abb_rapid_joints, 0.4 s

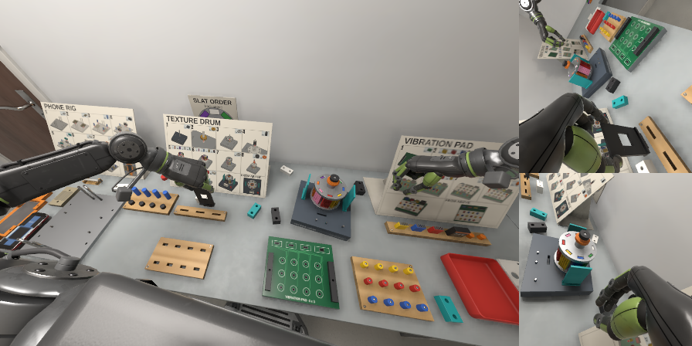R joints 77 67 -75 87 110 -64 -36, 501 -320 194, -7 6 -100, 61 80 0, 9, tips 16 35 125, 23 59 126, 6 58 125, -10 40 66, -21 39 60. L joints 17 86 -24 125 105 -53 -62, 365 278 168, 27 3 -96, -10 100 0, 32, tips 15 -14 124, 15 -78 125, 6 -45 63, -10 -43 56, -22 -42 51. Torso joints 445. Base. Camera 98 19 611, 64 16 -75, 25 -97 0
T_ROB_R: MoveAbsJ [76.7,66.8,-74.8,87.5,110.1,-64.5,-36.4], vmax, fine, tool0;
T_ROB_R: g_MoveTo 8.8;
T_ROB_R: Set_thumb [15.5,34.7,124.7];
T_ROB_R: Set_index [23.4,58.5,125.7];
T_ROB_R: Set_middle [6.1,58.5,125.4];
T_ROB_R: Set_ring [-10.2,40.2,65.9];
T_ROB_R: Set_little [-20.9,38.8,60.0];
T_ROB_L: MoveAbsJ [17.4,85.6,-24.0,124.5,105.1,-52.8,-61.6], vmax, fine, tool0;
T_ROB_L: g_MoveTo 32.1;
T_ROB_L: Set_thumb [14.9,-13.9,124.4];
T_ROB_L: Set_index [15.4,-77.6,125.4];
T_ROB_L: Set_middle [6.3,-44.5,63.0];
T_ROB_L: Set_ring [-10.5,-43.2,55.8];
T_ROB_L: Set_little [-21.9,-41.7,51.2];
Set_torso [444.7];
Set_base [0.0,0.0,0.0];

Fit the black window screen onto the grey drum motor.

T_ROB_R: g_MoveTo 8.6;
T_ROB_R: Set_thumb [15.4,34.8,124.7];
T_ROB_R: Set_index [23.3,58.5,125.7];
T_ROB_R: Set_middle [6.1,58.3,125.4];
T_ROB_R: Set_ring [-10.2,40.3,65.5];
T_ROB_R: Set_little [-20.7,38.7,60.0];
T_ROB_L: MoveAbsJ [31.1,66.1,-29.0,126.9,89.4,-67.9,-45.8], vmax, fine, tool0;
T_ROB_L: g_MoveTo 17.1;
T_ROB_L: Set_thumb [15.9,-29.7,122.3];
T_ROB_L: Set_index [16.3,-62.0,122.5];
T_ROB_L: Set_middle [6.3,-44.6,62.9];
T_ROB_L: Set_ring [-10.3,-42.8,55.9];
T_ROB_L: Set_little [-21.4,-41.7,51.3];
Set_base [0.1,0.1,0.0];
